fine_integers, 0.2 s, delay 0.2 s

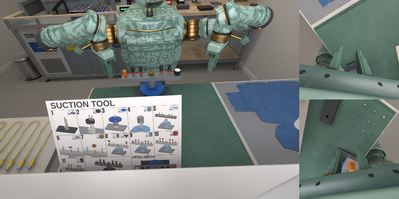R 420 -202 211, 0 -1 -100, -76 -65 0, 31. L 420 268 217, 0 0 -100, 77 -64 0, 31. Base. Camera 986 -5 577, -72 -2 -70, 2 100 -5
42019,-20236,21061,28461,-13174,16,3088,42024,26756,21694,28421,13324,28,3085,0,0,0

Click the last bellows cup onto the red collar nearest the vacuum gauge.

done
